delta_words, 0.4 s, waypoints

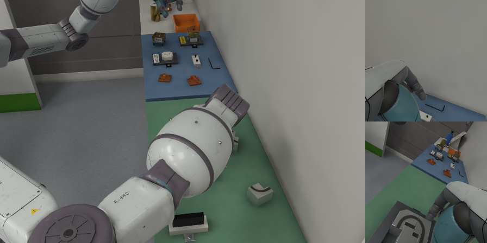R 44 668 730, -9 100 2, -11 -3 99, 35, tips 21 20 153, 22 95 155, 9 56 78. L -41 449 1224, 38 87 -30, -67 3 -74, 34, tips 21 -21 153, 21 -95 154, 8 -55 93. Camera 718, 0 63 78, 100 0 0

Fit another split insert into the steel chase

R up 12 tipleft 1 open 5t500494500i500505499m500500501 L right 0 tipaway 0 open 1t500500500i500499500m500500500
